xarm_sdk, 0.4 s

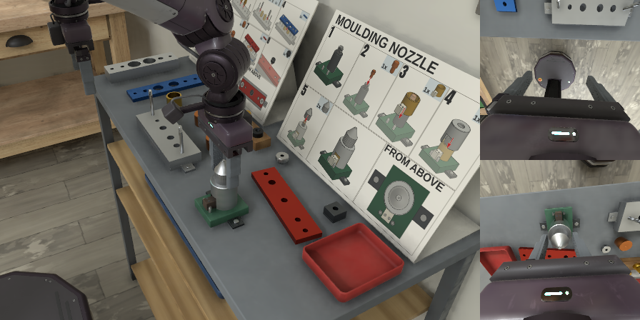R 543 -354 88, 0 0 -100, -6 100 0, 48. L 374 -31 164, 0 0 -100, 0 -100 0, 110. Base. Camera 279 -953 611, 35 72 -60, 90 -43 1
right.set_servo_cartesian([543.3, -353.7, 87.7, -180.0, -0.2, -176.4])
right.set_gripper_position(374)
left.set_servo_cartesian([374.3, -31.5, 163.7, -179.9, 0.1, 0.0])
left.set_gripper_position(850)
base.move(0.0, 0.0, 0.0)

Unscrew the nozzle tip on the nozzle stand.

right.set_servo_cartesian([543.0, -354.3, 85.3, -180.0, -0.1, -176.4])
right.set_gripper_position(320)
left.set_servo_cartesian([374.3, -31.2, 163.7, -179.9, 0.1, 0.0])
